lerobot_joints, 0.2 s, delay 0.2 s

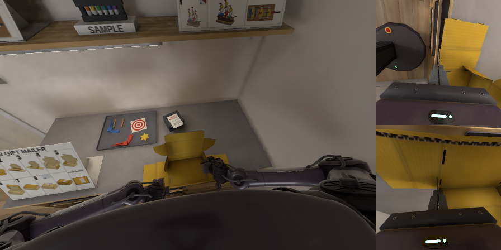R joints 23 56 -91 113 19 -51 69, 362 -159 858, 56 7 -83, -12 99 1, 2. L joints 15 47 -77 118 -32 -70 21, 249 104 857, 24 0 -97, 97 0 24, 2. Torso joints 887. Base. Head -9 54. Camera 125 -12 1588, 57 -9 -81, -15 -99 0
{"right_j1.pos": 23.5, "right_j2.pos": 55.9, "right_j3.pos": -91.1, "right_j4.pos": 112.9, "right_j5.pos": 18.9, "right_j6.pos": -51.3, "right_j7.pos": 69.2, "right_grip.pos": 2, "left_j1.pos": 14.9, "left_j2.pos": 46.7, "left_j3.pos": -76.8, "left_j4.pos": 118.3, "left_j5.pos": -31.6, "left_j6.pos": -69.6, "left_j7.pos": 20.7, "left_grip.pos": 2, "t1.pos": 886.8, "forward.pos": 0.0, "left.pos": 0.0, "turn_left.pos": 0.0, "pan.pos": -8.6, "tilt.pos": 54.4}

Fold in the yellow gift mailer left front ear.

{"right_j1.pos": 24.0, "right_j2.pos": 46.3, "right_j3.pos": -94.3, "right_j4.pos": 109.4, "right_j5.pos": 34.0, "right_j6.pos": -65.9, "right_j7.pos": 70.3, "right_grip.pos": 0, "left_j1.pos": 14.4, "left_j2.pos": 46.8, "left_j3.pos": -76.2, "left_j4.pos": 118.3, "left_j5.pos": -32.5, "left_j6.pos": -69.5, "left_j7.pos": 20.8, "left_grip.pos": 0, "t1.pos": 886.6, "forward.pos": 0.0, "left.pos": 0.0, "turn_left.pos": 0.0, "pan.pos": -8.6, "tilt.pos": 54.4}
